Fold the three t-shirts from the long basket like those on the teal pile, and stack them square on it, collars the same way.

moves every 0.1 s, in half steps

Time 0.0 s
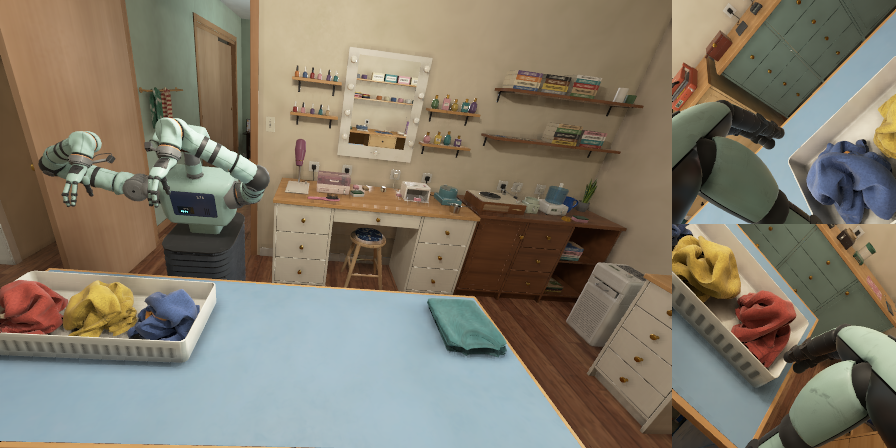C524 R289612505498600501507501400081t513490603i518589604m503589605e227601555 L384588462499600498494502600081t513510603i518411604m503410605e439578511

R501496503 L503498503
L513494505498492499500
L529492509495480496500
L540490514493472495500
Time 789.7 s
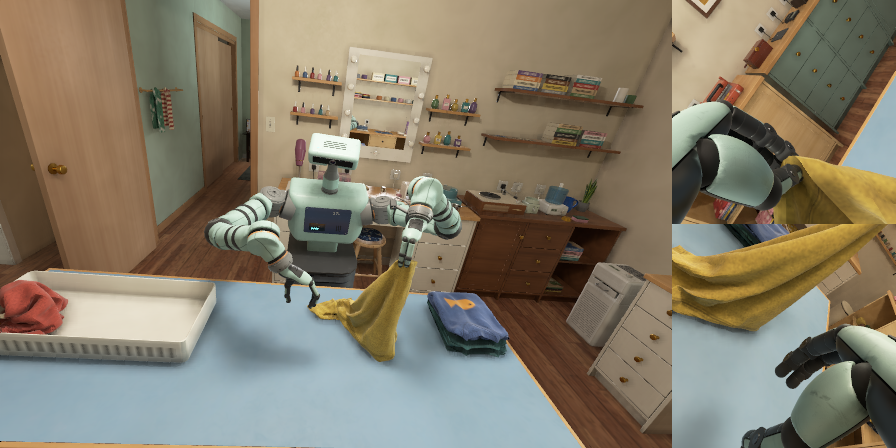C524 R488633416501600494599498487048t513509605i518569605m503570605e420613469 L557596413493598482530519593000t515459601i519450606m504456604e608595488

R509512471495504502500t501509499i500493500m500497500 L506526457496504500500
R509510471497504503500t500501500i500499500m500499500 L506526457496504500500
R509510471497504503500t500507499i500495500m500496500 L505526457496504500500
R509512471495506502500t500498500i500502500m500499500 L505528455496504500500
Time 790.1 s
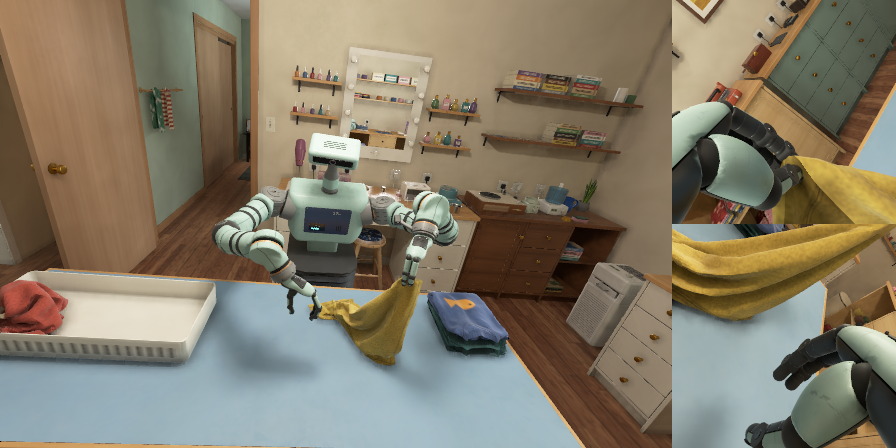C524 R490636408499600492599500484039t513514604i518564605m503567605e426613467 L558603402492598480534521592000t515459601i519450606m504456604e604600485

R509510473495504502500t500498500e536498497 L504524458496502500500
R506504485m500501500 L501512477e478516489
R502498501497502501500 L499500497
R499500504
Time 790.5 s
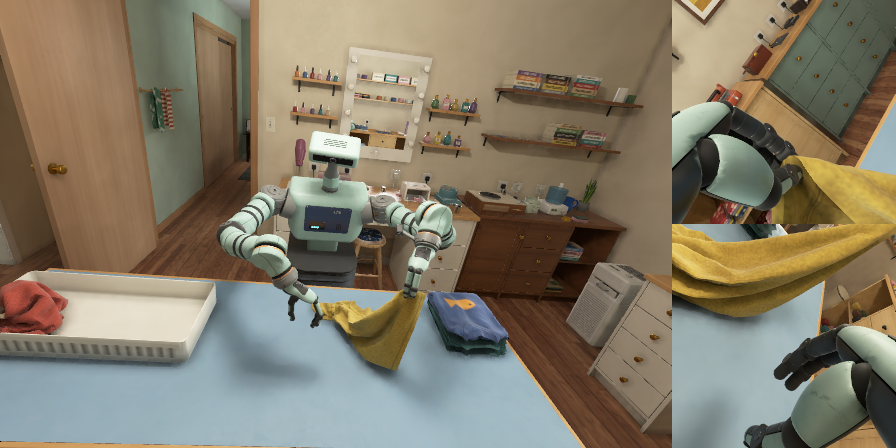C524 R491638405497599490598501482043t513512604i518567605m503567605e430613466 L559606397491597479534523591000t515459601i519450606m504456604e601603483

L499494504
hold
hold
hold
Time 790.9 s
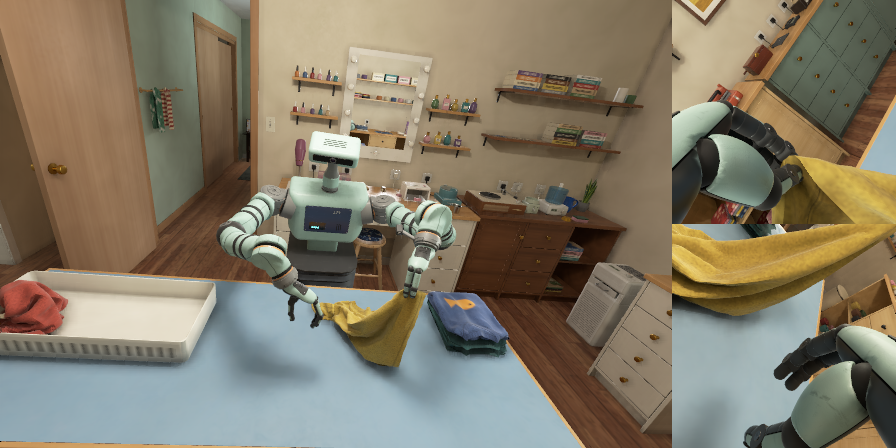C524 R491638405497599490598501482043t513512604i518567605m503567605e430613466 L559606397491597479534523591000t515459601i519450606m504456604e601603483

hold
hold
hold
hold
hold
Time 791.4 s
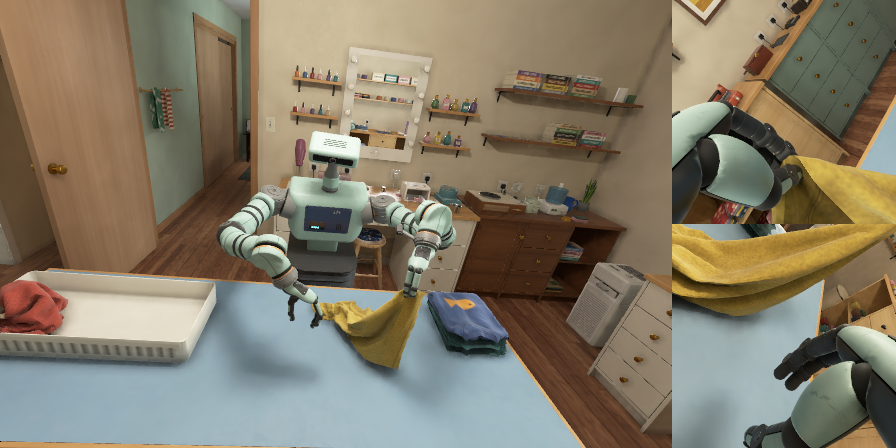C524 R491638405497599490598501482043t513512604i518567605m503567605e430613466 L559606397491597479534523591000t515459601i519450606m504456604e601603483

hold
hold
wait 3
R507502525500492496500
R514506545499484491500
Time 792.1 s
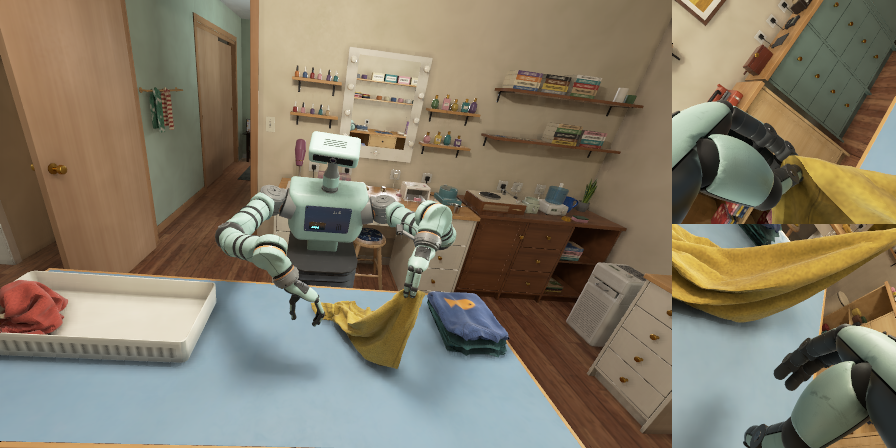C524 R492639408500599489599499486043t513511604i518567605m503567605e429614467 L559606397491597479534523591000t515459601i519450606m504456604e601603483

R515506549499484491500
R515508547499484491500
R515508547499482491500
R517508548501482492500
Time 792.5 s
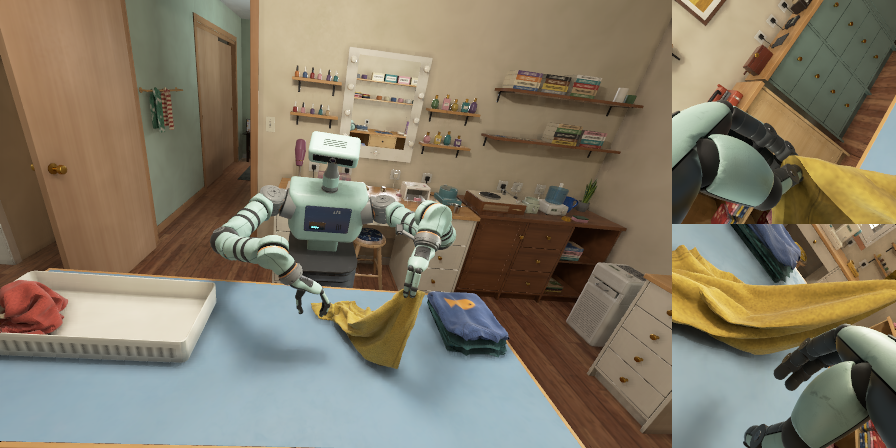C524 R496641418508599489600492499043t513511604i518567605m503567605e424620469 L559606397491597479534523591000t515459601i519450606m504456604e601603483

R517508548502482490500
R516508545502484490500
R510504530
R502498512501496498500
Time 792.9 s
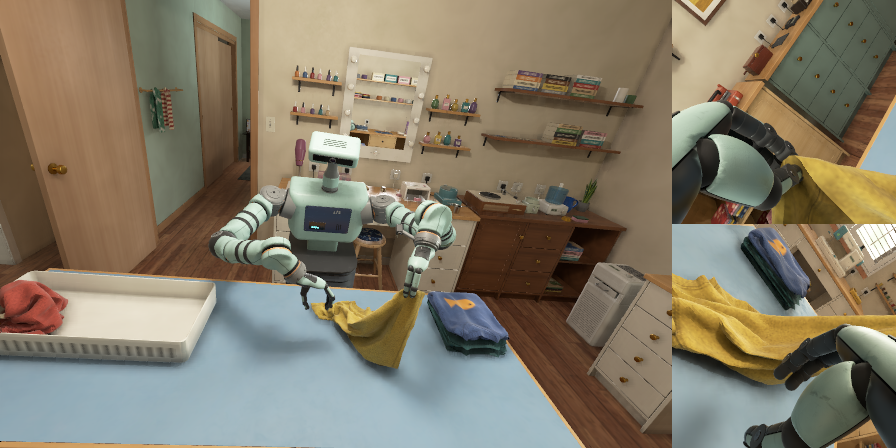C524 R499643425514599490599487508043t513511604i518567605m503567605e422625470 L559606397491597479534523591000t515459601i519450606m504456604e601603483

hold
R499498502500500500500
hold
hold
R495490507501500498500 L497474518
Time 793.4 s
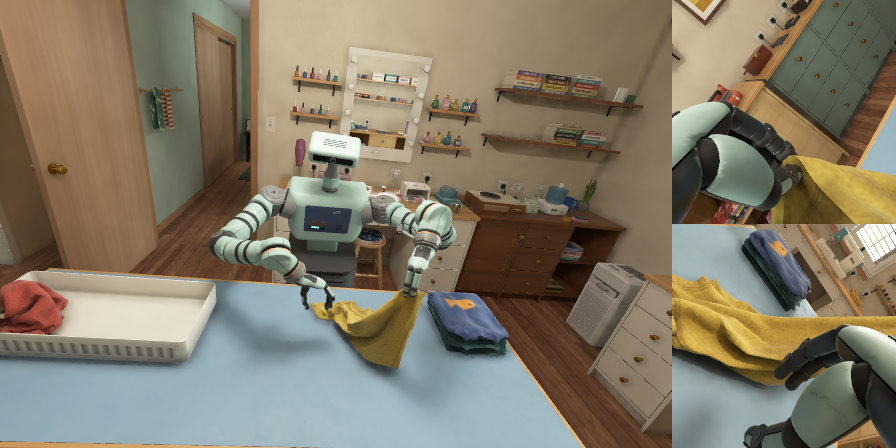C524 R499643425514599491599486508043t513511604i518567605m503567605e422625470 L559605397491597479534523591000t515459601i519450606m504456604e601603483

R491484511501502496500 L493450534497498501500
R490482515501502496500 L491442537497496501500
R490482513501500496500 L493442538500496500500
R491482511502500494500 L494444536500496500500
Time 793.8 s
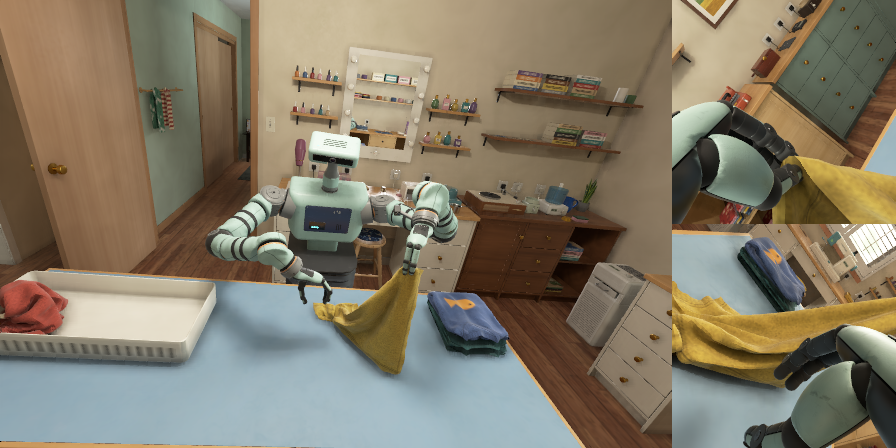C524 R497640428517598492598483507043t513511604i518567605m503567605e419624471 L557593405492597477531524592000t515459601i519450606m504456604e603597485

R493484512502502494500 L492446536497496501500
R491484511501502496500 L492446536
R490482513501500496500 L494444536500496500500
R490482513501500496500 L494444536500496500500
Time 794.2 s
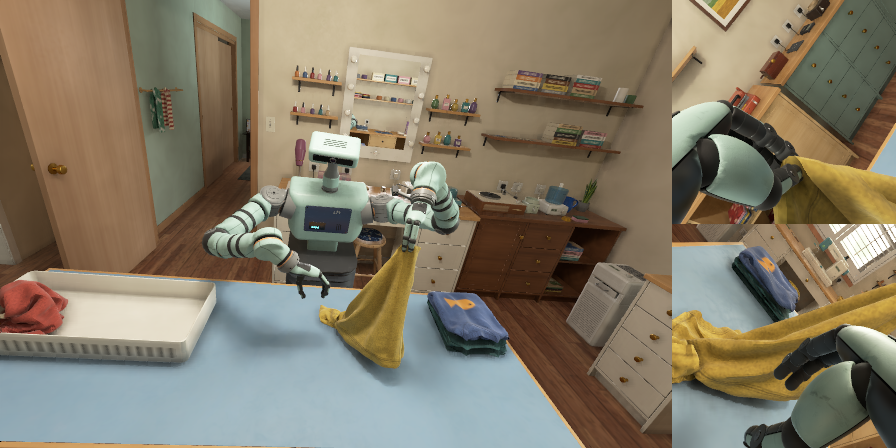C524 R495636430521598493598480506043t513511604i518567605m503567605e416624472 L556582413492597476528525593000t515459601i519450606m504456604e604590487

R490482513501502496500 L492444536499496502500
R490482513502502494500 L492446536
R491484511502500494500 L494448536498498499500
R493482512502500494500 L493452545498498499500
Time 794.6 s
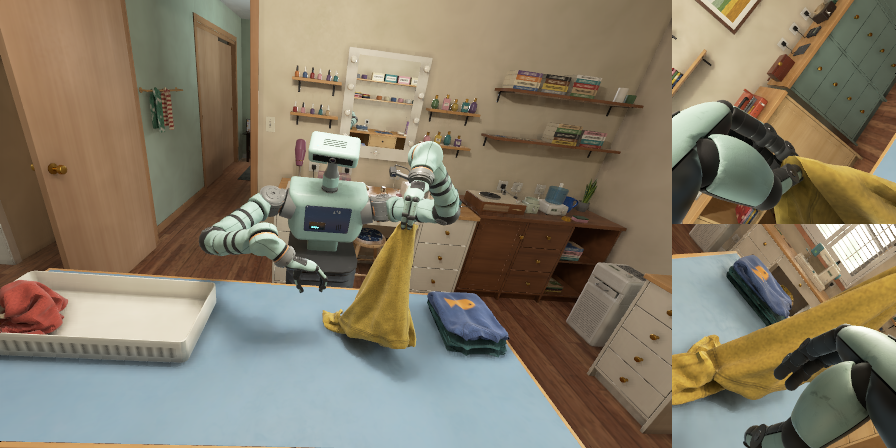C524 R494633432524597494597476505043t513511604i518567605m503567605e413624474 L555571420492596475526526593000t515459601i519450606m504456604e603582489

R494480510502502494500 L492458553497498501500
R494478510502502494500 L494460558
R495478513504502495500 L496460559500498500500
R496480511504502495500 L495462554500498500500
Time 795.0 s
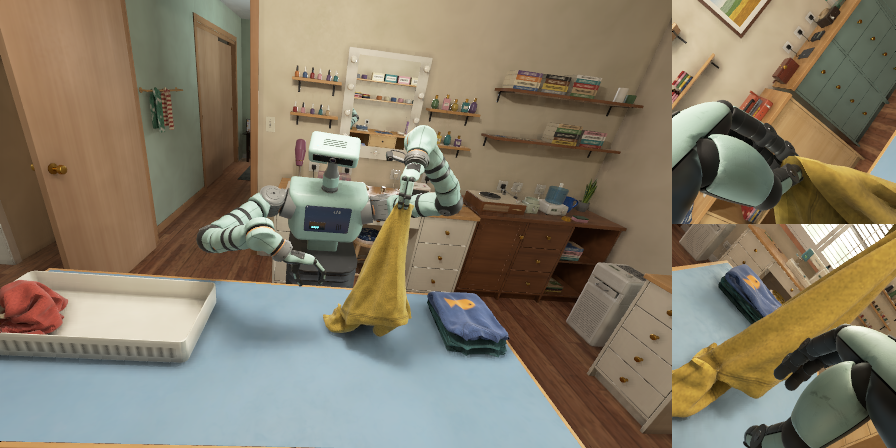C524 R493629435528596496596472503043t513511604i518567605m503567605e410623475 L553562433492596473525528593000t515459601i519450606m504456604e605576494

R494480510502502494500 L494462553499498502500
R494480510502502494500 L494462553499498502500
R494480510502502494500 L493462555498498499500
R494480510502502494500 L492462557
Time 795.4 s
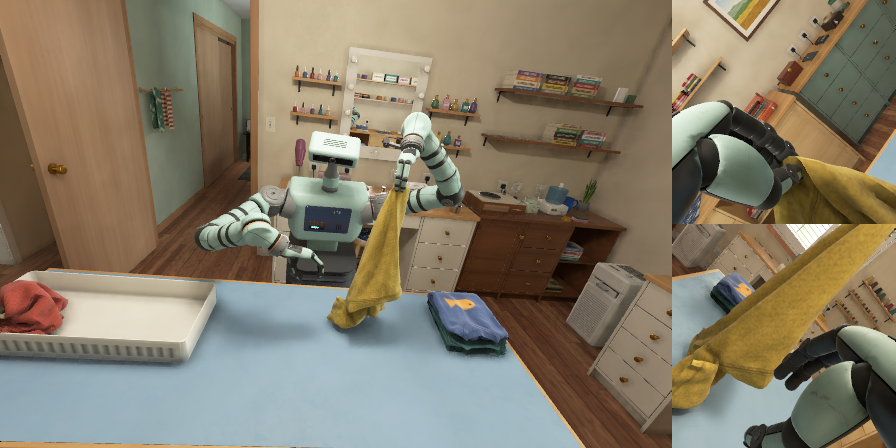C524 R491625437532595497595468500043t513511604i518567605m503567605e408622476 L552555444493596472523529593000t515459601i519450606m504456604e607569499

R494480510 L494464553499498502500
R497486507501500498500 L497476533
L500490511500500500500
hold
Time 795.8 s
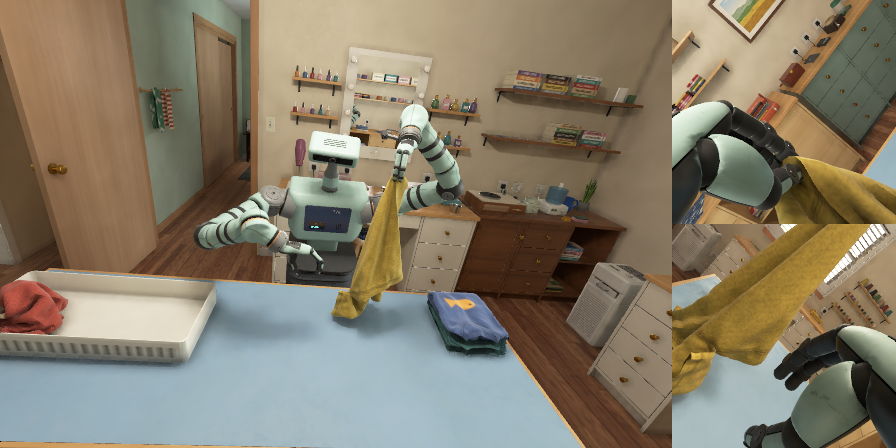C524 R491623438533594497594467500043t513511604i518567605m503567605e407622476 L551551450492595471522530593000t515459601i519450606m504456604e607565503

hold
hold
hold
hold
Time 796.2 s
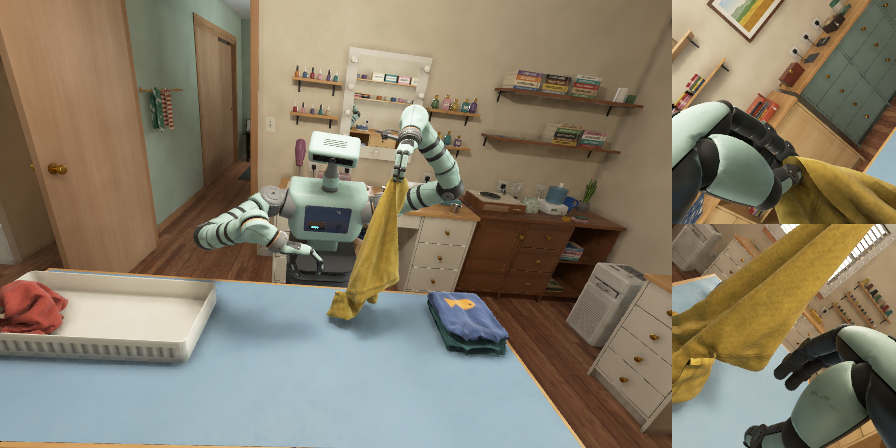C524 R491623438533594497594467500043t513511604i518567605m503567605e407622476 L551551450492596472522530593000t515459601i519450606m504456604e607565502

hold
R499498502
hold
hold
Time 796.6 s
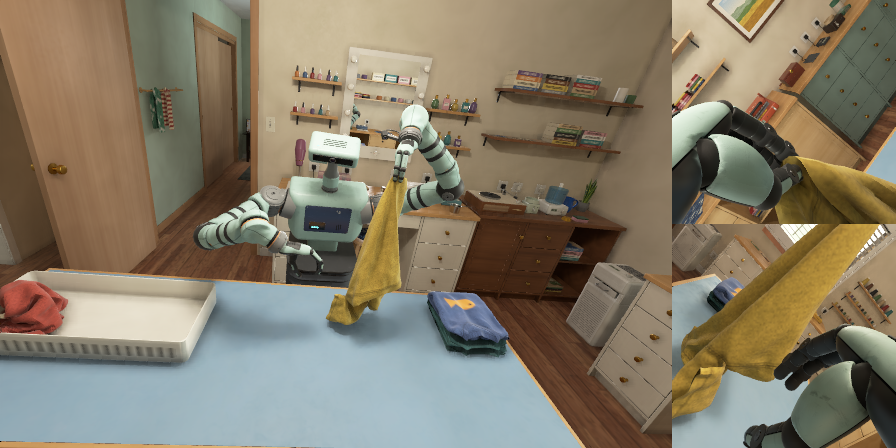C524 R491624437533594497594467500043t513511604i518567605m503567605e407622476 L551551449492596472522529593000t515459601i519450606m504456604e607565502

hold
hold
hold
hold
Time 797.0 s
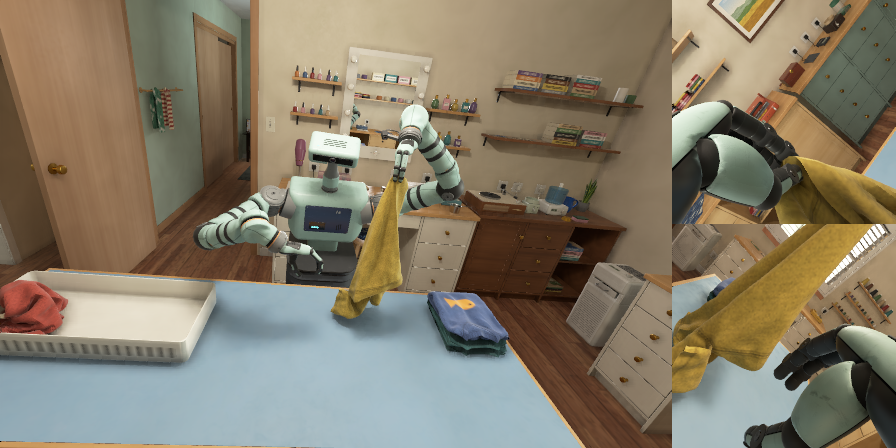C524 R491624437533594497594467500043t513511604i518567605m503567605e407622476 L551551450492596472522530593000t515459601i519450606m504456604e607565502

hold
hold
hold
hold
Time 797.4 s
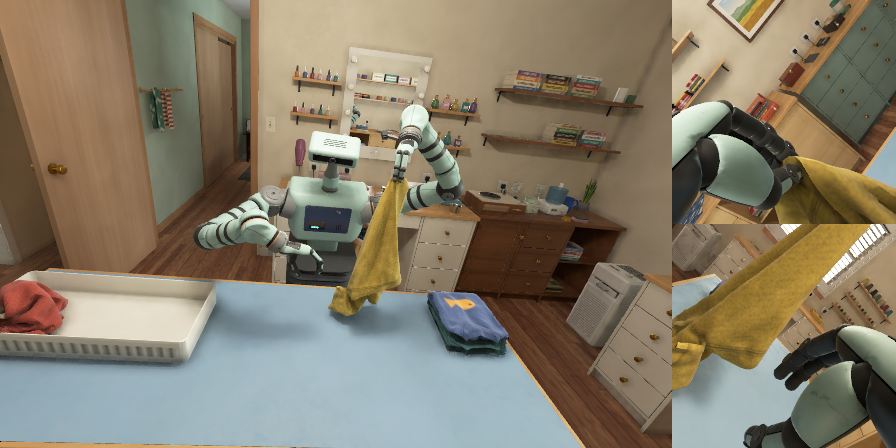C524 R491624437533594497594467500043t513511604i518567605m503567605e407622476 L551551450492596472522530593000t515459601i519450606m504456604e607565502

hold
hold
hold
hold
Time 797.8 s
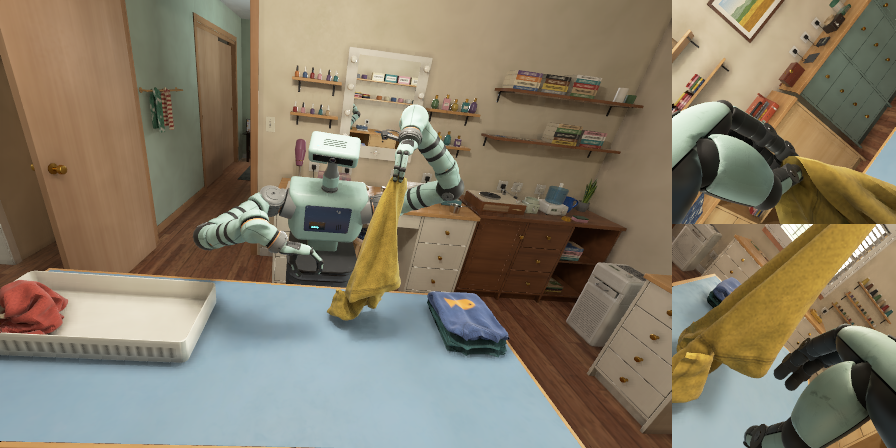C524 R491624437533594497594467500043t513511604i518567605m503567605e407622476 L551551450492596472522530593000t515459601i519450606m504456604e607565502

hold
hold
hold
hold
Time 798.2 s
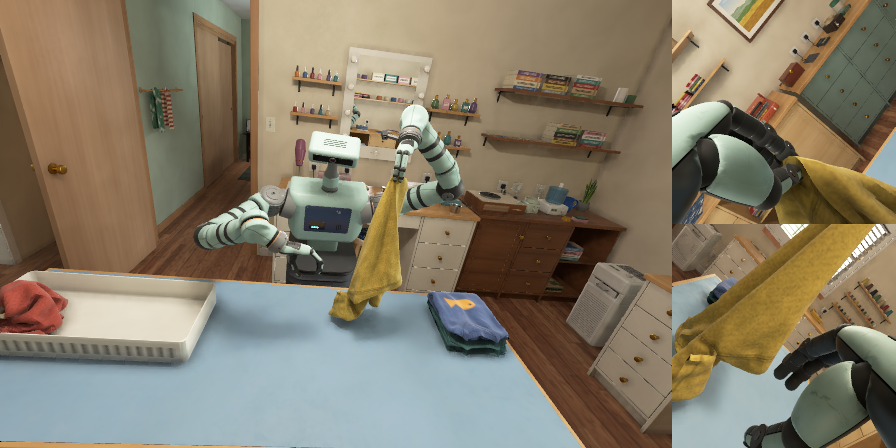C524 R491624437533594497594467500043t513511604i518567605m503567605e407622476 L551551450492596472522530593000t515459601i519450606m504456604e607565502

hold
hold
hold
hold
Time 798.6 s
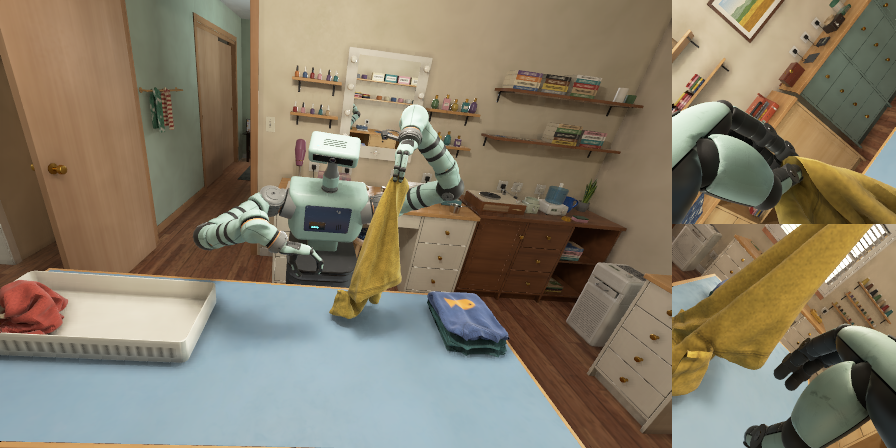C524 R491624437533594497594467500043t513511604i518567605m503567605e407622476 L551551450492596472522530593000t515459601i519450606m504456604e607565502

hold
hold
hold
hold
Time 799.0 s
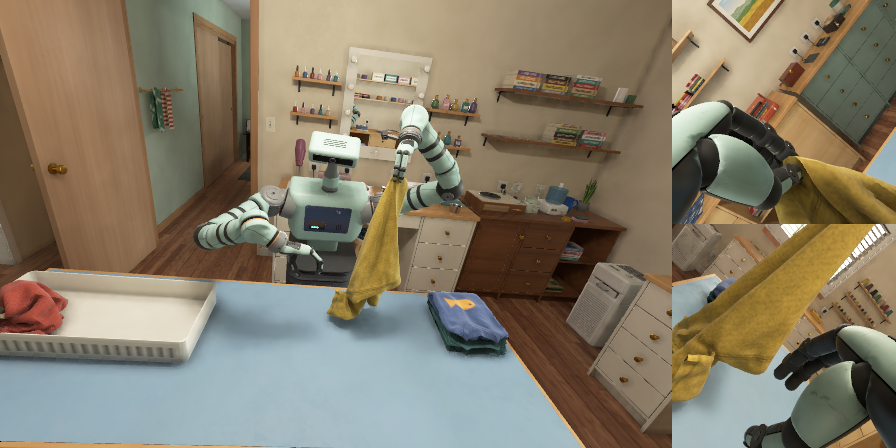C524 R491624437533594497594467500043t513511604i518567605m503567605e407622476 L551551450492596472522530593000t515459601i519450606m504456604e607565502

hold
hold
hold
hold
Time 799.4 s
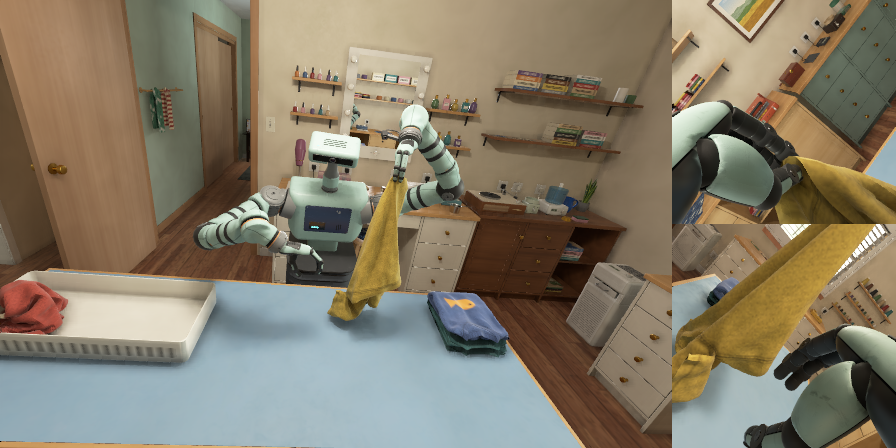C524 R491624437533594497594467500043t513511604i518567605m503567605e407622476 L551551450492596472522530593000t515459601i519450606m504456604e607565502

hold
hold
hold
hold
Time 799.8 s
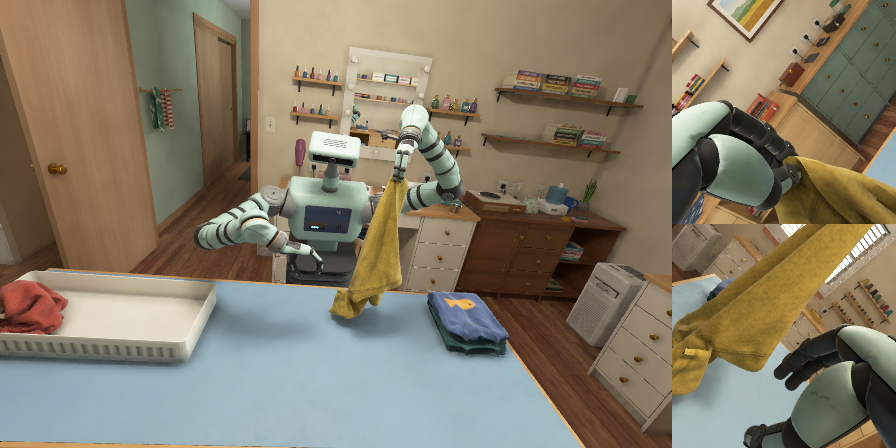C524 R491624437533594497594467500043t513511604i518567605m503567605e407622476 L551551450492596472522530593000t515459601i519450606m504456604e607565502

hold
hold
R499496502 L499496504498510495500
R497494501 L496494505496520490500
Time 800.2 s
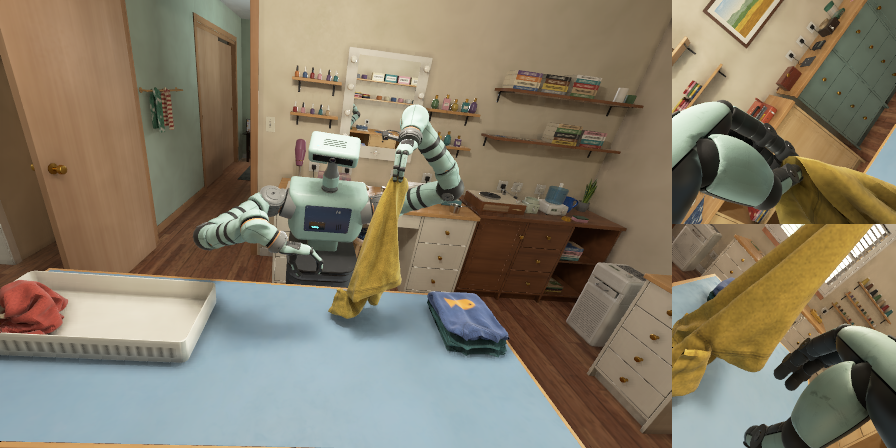C524 R491623437533594497594467500043t513511604i518567605m503567605e407622476 L551551449493595471528530591000t515459601i519450606m504456604e607566502

R496494499501498498500 L494492504496522488500
L494492504496522488500
R498496499 L496494505496522488500
R498494499 L496494505496522488500
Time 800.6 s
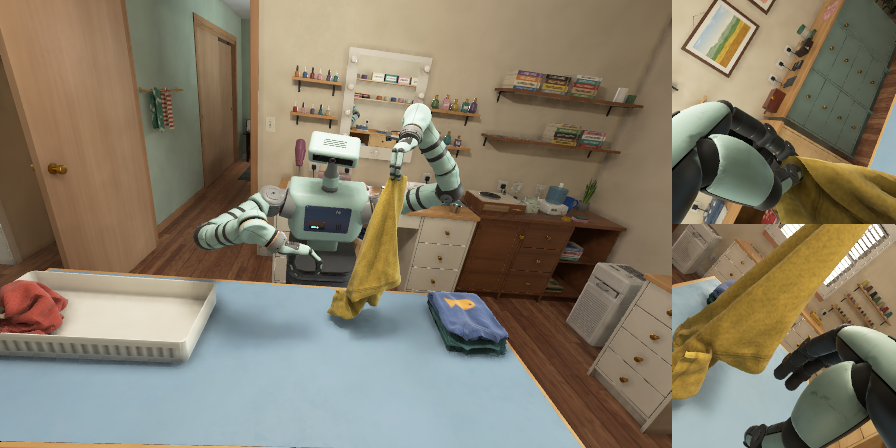C524 R490623437534594498594466501043t513511604i518567605m503567605e407622476 L550549449497595469546529584000t515459601i519450606m504456604e606567500

R498494499500498500500 L496492505496522490500
R497494501 L496492505496522490500e489512480
R497494501 L496494505496522488500
R496494499 L494494504496522488500
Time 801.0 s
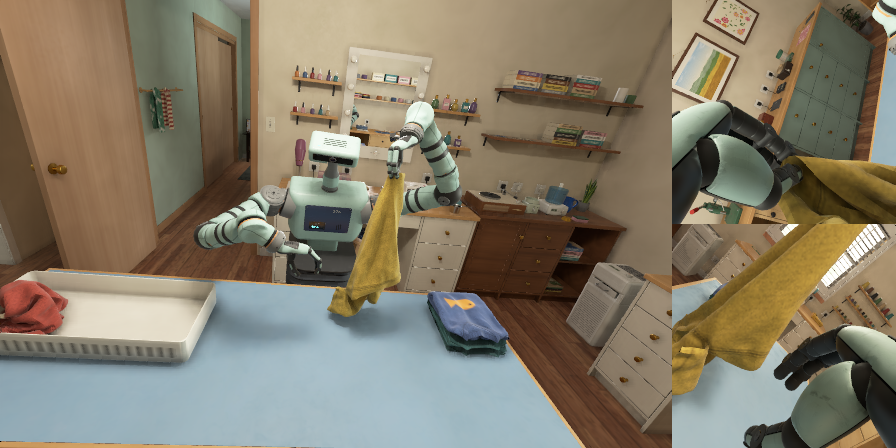C524 R490622436534594499594466502043t513511604i518567605m503567605e408621476 L548548449500594466562526574000t515459601i519450606m504456604e604568497

R496494499500498500500 L494494504496522488500
L496494505498522488500
R498496499 L496494505496522488500
R498494499499498497500 L496492505496522488500
